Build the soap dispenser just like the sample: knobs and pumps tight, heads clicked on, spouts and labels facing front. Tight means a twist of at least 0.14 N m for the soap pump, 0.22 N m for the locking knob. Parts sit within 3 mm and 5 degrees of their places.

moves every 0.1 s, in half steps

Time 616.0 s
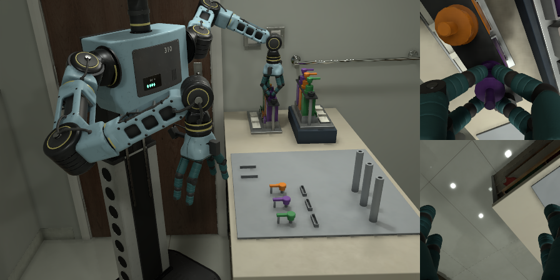C525 R491620441500600500563500578112t519434631i519566631m481566631r481434631e420594440 L564638658500600500587500450003t519509630i519490630m481490630r481510630e495551661

Li504509496m504510496r503490496
Li504509496m504510496r503490496
Li504510496m504511496r503490496
Li504510496m504511496r503490496
L496498499500504500500i504510496m504511495r503490496
L496500500500520500500t499495498i504507497m504508496r503492497
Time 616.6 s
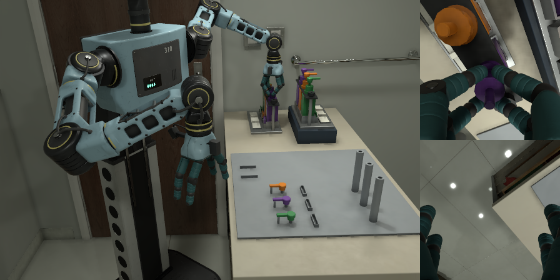C525 R491620441500600500563500578112t519434631i519566631m481566631r481434631e420594440 L564638658500600500586500449003t519509630i519490630m481490630r481510630e495551661

L496500500500542500500t499496498i503507497m503508496r503493497
L497500501500566500500i504507497m503507497r503493497
L498500499500586500500t499495498i504508497m503508496r503492496
L498500499500604500500t499494498i504509496m503510496r503490496
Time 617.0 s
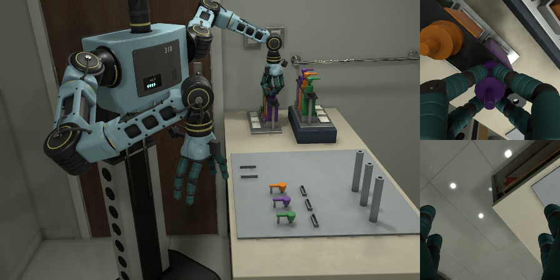C525 R491620441500600500563500578112t519434631i519566631m481566631r481434631e420594440 L564638658500600500560501420003t519509630i519490630m481490630r481510630e495552661

L498500499498618499500i504510495m504511495r503489495
L496498500498626499500t499493497i504511495m504512495r503488495
L496500500500628500500i504511495m504512495r503489495
L496500499500628500500i504511495m504512495r503489495
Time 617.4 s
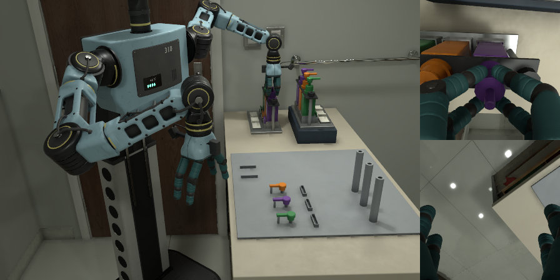C525 R491620441500600500563500578112t519434631i519566631m481566631r481434631e420594440 L564638658500600500501500400003t519509630i519490630m481490630r481510630e494553662

L498500499500628500500i504511495m504511495r503489495
L498500499500628500500i504511496m504511495r503489495
L497500501500628500500i504511496m504512495r504489495
L497498501500628500500i504511496m504512495r504489495
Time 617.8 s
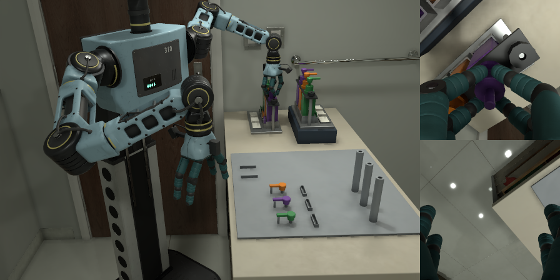C525 R491620441500600500563500578112t519434631i519566631m481566631r481434631e420594440 L565638658500600500426500432002t519509630i519490630m481490630r481510630e494554662

L498500499500628500500i504511495m504511495r504489495
L498500499500628500500i504511495m504511495r504489495
L496500499500628500500i504511495m504511495r504488495
L498500499500628500500i504511495m504511495r504489495
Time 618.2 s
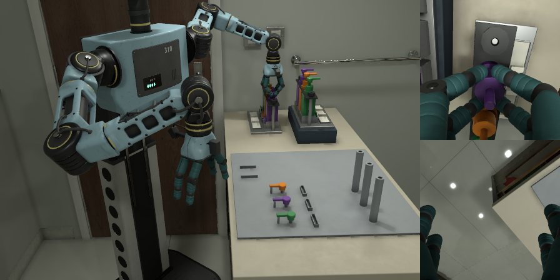C525 R491620441500600500563500578112t519434631i519566631m481566631r481434631e420594440 L565638658500600500400500501002t519509630i519490630m481490630r481510630e493554662

L498498499500628500500i504511495m504512495r504489495
L497500501500628500500i504511495m504512495r504489495
L497500501500628500500i504511495m504511495r504489495
L496500499500628500500i504511495m504511495r504489495
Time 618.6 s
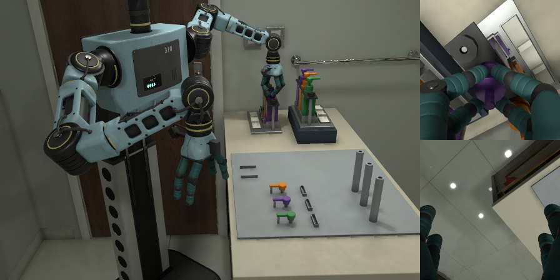C525 R491620441500600500563500578112t519434631i519566631m481566631r481434631e420594440 L565638658500600500427500569002t519509630i519490630m481490630r481510630e493555662

L496498499500628500500i504511495m504511495r504489495
L496498499500628500500i504511495m504511495r504489495
L497500501500628500500i504511495m504511495r504489495
L497500501500628500500i504511495m504511495r504489495
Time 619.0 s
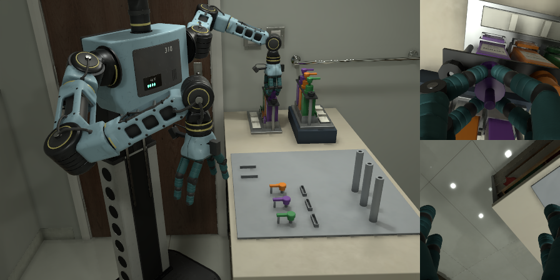C525 R491620441500600500563500578112t519434631i519566631m481566631r481434631e420594440 L564638658500600500493500600002t519509630i519490630m481490630r481510630e493556662

L498500499500630500500i504511495m504511495r504489495
L496500499500630500500i504511495m504511495r504489495
L496500499500628500500i504511495m504511495r504489495
L496500499501628498500i504511495m504511495r504489495
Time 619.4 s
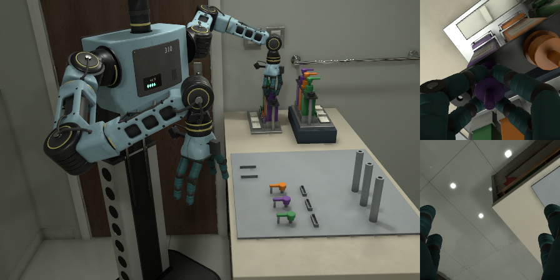C525 R491620441500600500563500578112t519434631i519566631m481566631r481434631e420594440 L564638658499600500556501583002t519509630i519490630m481490630r481510630e493557662

L498500499501622498500i504511495m504511495r504489495
L497500501501604498500i504511495m504511495r504489495
L497500501500578500500i504511495m504511495r504489495
L496498499500546500500i504511495m504511495r504489495
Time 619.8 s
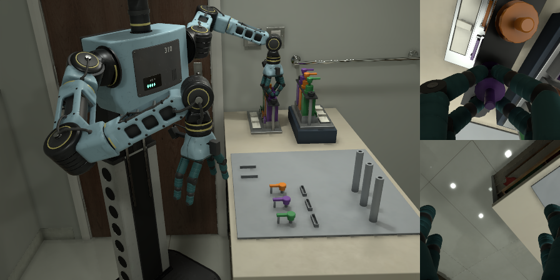C525 R491620441500600500563500578112t519434631i519566631m481566631r481434631e420594440 L564639658500600500595500530002t519509630i519490630m481490630r481510630e493557663

Li505511495m504511495r504489495
Lt499496499i504507497m503507497r503493497
Li504507497m503507497r503493497
Li504507497m503507497r503493497
Lt499496498i503506497m503507497r503493497
Lt499498499i502503499m502503499r501497499
Lt500501500i500499500m500499500r500501500
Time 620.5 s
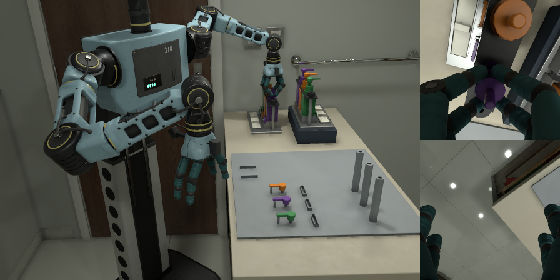C525 R491620441500600500563500578112t519434631i519566631m481566631r481434631e420594440 L564638658500600500597500525004t519510630i519489630m481489630r481511630e493557663

Lt500502500i500498500m500498500r500502500
Lt500504500i500496500m500496500r500504500
Lt499509500i500493500m500492500r500507500
Lt499510501i500491501m500491501r500509501
Lt499509501i500491501m500491501r500510501
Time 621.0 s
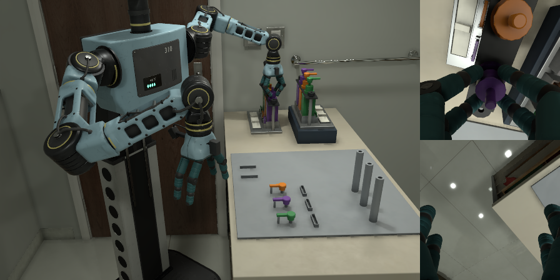C525 R491620441500600500563500578112t519434631i519566631m481566631r481434631e420594440 L564639658500600500597500525014t519516630i519485630m481485630r481516630e493557663

Lt500503500i500495501m500497501r500504501
L497496501500490500500t500499500i500499501r500499501
L497494501500476500500i500501500m500502500
L497494501500454500500i500502500
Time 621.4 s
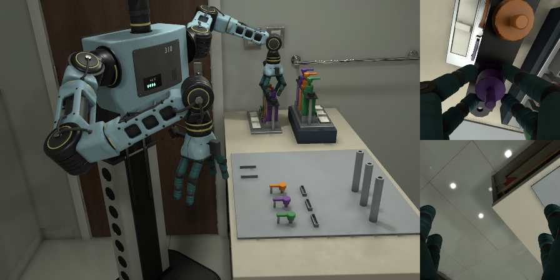C525 R491620441500600500563500578112t519434631i519566631m481566631r481434631e420594440 L564638658500600500596500528025t519520631i519479631m481480631r481521631e493557663

L497496501500432500500m500501500r500499500
L497498501500414500500
L498498499500402500500
L498498499500390500500
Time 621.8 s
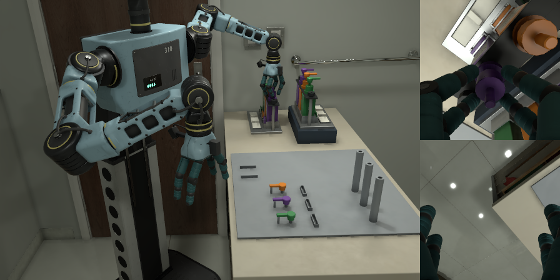C525 R491620441500600500563500578112t519434631i519566631m481566631r481434631e420594440 L564638658500600500573500569022t519519631i519481631m481481631r481519631e493556662

L498498499500378500500e503496499
L498498499500368500500e503496499
L497498501500362500500e503494499
L497498501500360500500e503490497
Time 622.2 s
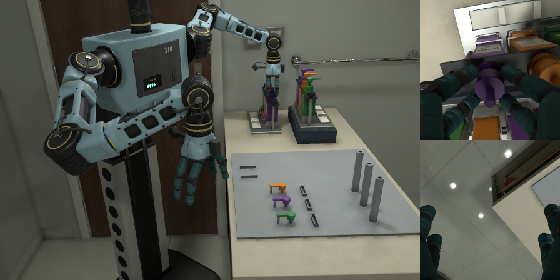C525 R491620441500600500563500578112t519434631i519566631m481566631r481434631e420594440 L564638658500600500507500600022t519519631i519481631m481481631r481519631e493555662

L497498501500360500500e505490498
L497498501500360500500e505490498
L496498499500360500500e505488498
L496500500500360500500e506488496
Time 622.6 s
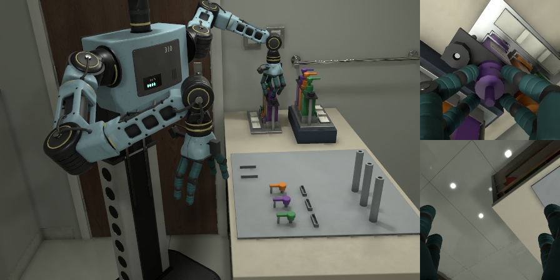C525 R491620441500600500563500578112t519434631i519566631m481566631r481434631e420593440 L565638658500600500432500573022t519519631i519481631m481481631r481519631e494553662

L496498499500360500500e506486496
L496498499500360500500e506486496
L498498499500360500500e506486496
L498498499500360500500
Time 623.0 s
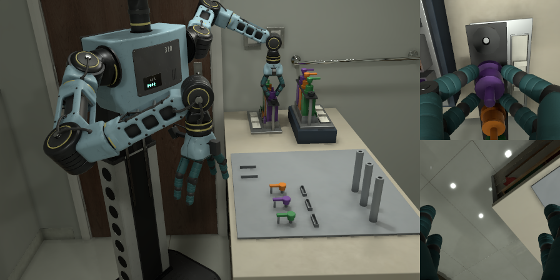C525 R491620441500600500563500578112t519434631i519566631m481566631r481434631e420593440 L565638658500600500401500510022t519519631i519481631m481481631r481519631e495550661

L498498499501360498500
L496498500501360498500
L496500500500360500500
L498498499500360500500
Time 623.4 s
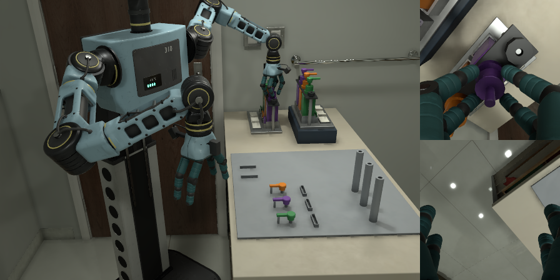C525 R491620441500600500563500578112t519434631i519566631m481566631r481434631e420593440 L564638658500600500432500427022t519519631i519481631m481481631r481519631e496547660

L498498499500360500500
L498498499500360500500e507486494
L497500501501360498500e507488494
L497498501501360498500
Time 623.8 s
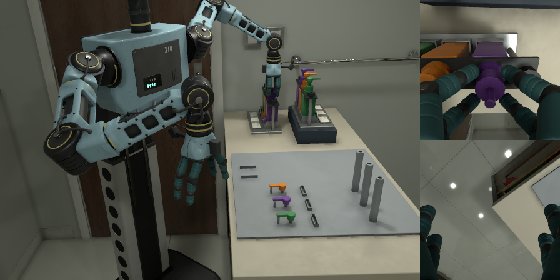C525 R491620441500600500563500578112t519434631i519566631m481566631r481434631e420593440 L565638658500600500507500400022t519519631i519481631m481481631r481519631e498545659

L496498500500360500500
L496498499500368500500
L498498499500384500500
L498498499500416500500
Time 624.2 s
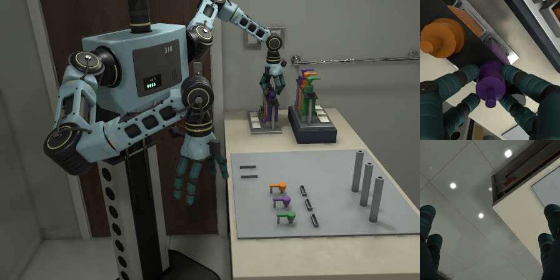C525 R491620441500600500563500578112t519434631i519566631m481566631r481434631e420594440 L564638658500600500569500428022t519519631i519481631m481481631r481519631e500542657

L498498499500452500500
hold
hold
hold
